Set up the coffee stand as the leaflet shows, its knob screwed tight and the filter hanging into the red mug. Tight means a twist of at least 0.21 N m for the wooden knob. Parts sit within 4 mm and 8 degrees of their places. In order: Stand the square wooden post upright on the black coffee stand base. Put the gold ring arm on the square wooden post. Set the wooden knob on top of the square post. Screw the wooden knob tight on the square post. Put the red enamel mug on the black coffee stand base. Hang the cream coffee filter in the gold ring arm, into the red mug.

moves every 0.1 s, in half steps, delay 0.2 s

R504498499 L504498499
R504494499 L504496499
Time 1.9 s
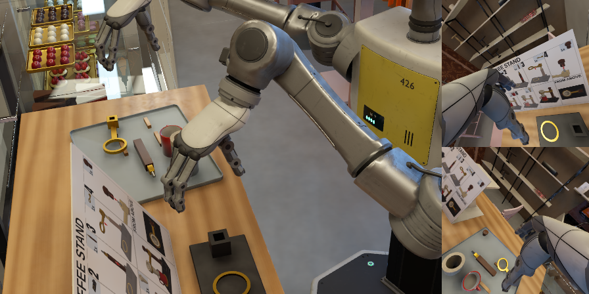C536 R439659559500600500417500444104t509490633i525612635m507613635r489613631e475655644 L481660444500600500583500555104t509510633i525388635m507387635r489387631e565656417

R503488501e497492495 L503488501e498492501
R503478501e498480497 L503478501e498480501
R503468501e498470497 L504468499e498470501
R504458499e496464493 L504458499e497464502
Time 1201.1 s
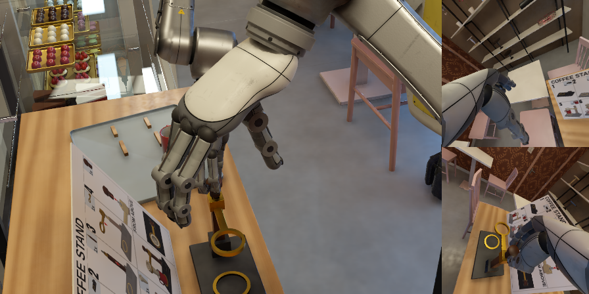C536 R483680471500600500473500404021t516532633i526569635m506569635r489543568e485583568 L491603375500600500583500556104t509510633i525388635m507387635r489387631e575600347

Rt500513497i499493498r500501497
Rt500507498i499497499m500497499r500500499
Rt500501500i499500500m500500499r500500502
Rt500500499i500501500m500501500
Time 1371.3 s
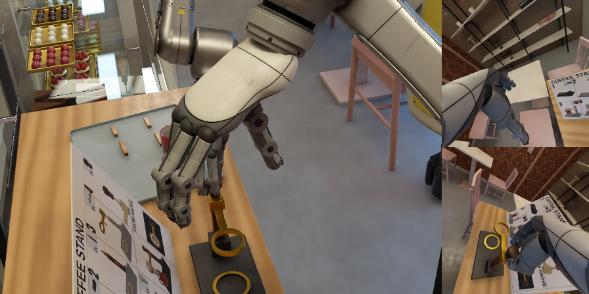C536 R483680471500600500473500404034t514525634i526574635m507576635r489543565e485583568 L491603374500600500583500556104t509510633i525388635m507387635r489387631e575600347

Rm500501500
Rr500500502
Rr500500501
Rt500503500i500497500m500497500r500500501
Rt501504500i500496500m500495500
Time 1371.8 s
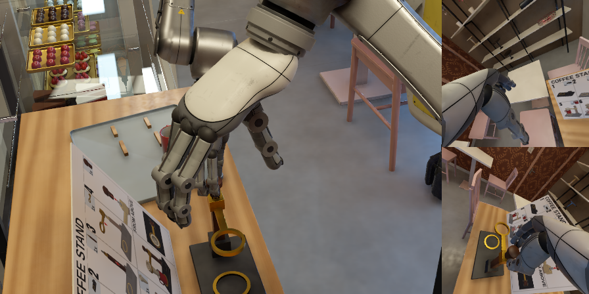C536 R483680471500600500473500404036t514525634i526576635m507577635r489543571e485583568 L491603374500600500583500556104t509510633i525388635m507387635r489387631e575600347

hold
Rt500503500i500496500m500495500
Rt500503500i500496500
Rt500500501
Rt500506499m499497499r500500499
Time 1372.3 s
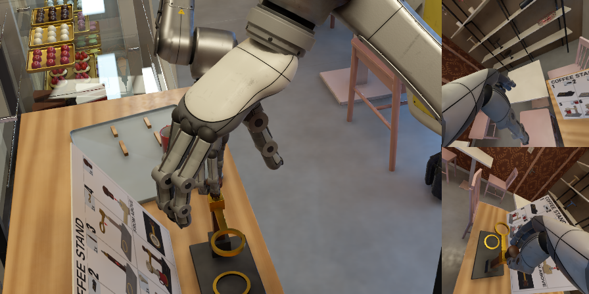C536 R483680471500600500473500404026t515529634i526571635m507571635r489543571e485583568 L491603375500600500583500556104t509510633i525388635m507387635r489387631e575600347

Rt501514496i499496498m499494497r500500497
Rt502520494i499493498m499492497
Rt501514496i499495498m500494498r500500497
Rt501515496i499493499m500492498r500500497
Rt500507498i499496499m500496499r500500499
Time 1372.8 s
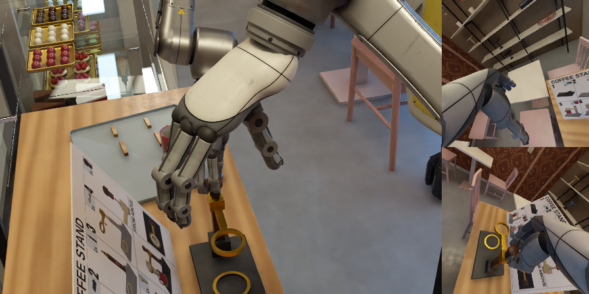C536 R483680471500600500473500404022t515531634i526569635m506570635r489543568e485583568 L491603375500600500583500556104t509510633i525388635m507387635r489387631e575600347

Rt500499500i500500499m500500499r500500502
Ri500501500m500501500r500500502
Ri500501500m500501500
Rt500500499i500502500m500501500
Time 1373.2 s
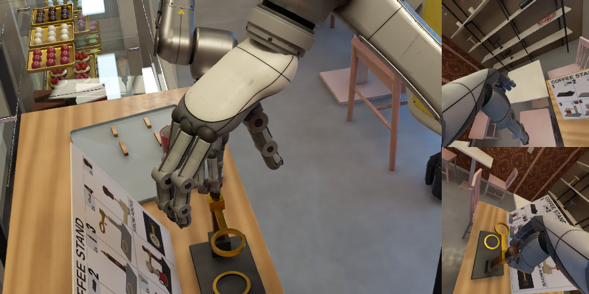C536 R483680471500600500473500404024t515530634i526569635m506570635r489543567e485583568 L491603374500600500583500556104t509510633i525388635m507387635r489387631e575600347

Rt500499500m500502500
Rt500497500i500504500m500504500
Ri500503500
Rm500503500r500500501
Ri500502500m500502500r500500502
Rt500499500i500502501
